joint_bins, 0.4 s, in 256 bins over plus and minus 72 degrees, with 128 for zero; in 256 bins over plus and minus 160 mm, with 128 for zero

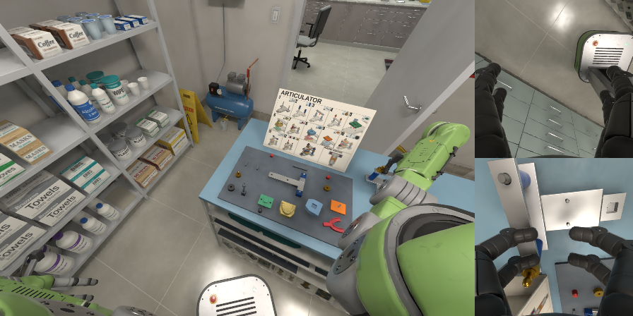R joints 59 44 26 32 133 129 -67, 383 -709 79, 0 1 -100, -78 63 1, 34, tips 19 -25 131, 18 25 131, -18 25 130, -18 -26 131. L joints 65 -50 89 79 105 165 129, 202 461 87, 0 0 -100, 0 -100 0, 126, tips 18 74 147, 18 -74 147, -18 -74 147, -18 74 147. Torso joints 755. Base. Head -10 50. Camera 107 -17 697, 63 -11 -77, -17 -98 0

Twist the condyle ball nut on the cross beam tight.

128 125 139 116 133 121 46 68 128 128 128 128 128 128 128 128 128 128 128 128 128 128 128 128 128 128 128 255 128 128 128 128 128 128 128 128 128 128 128 128 128 128 128 128 128 128
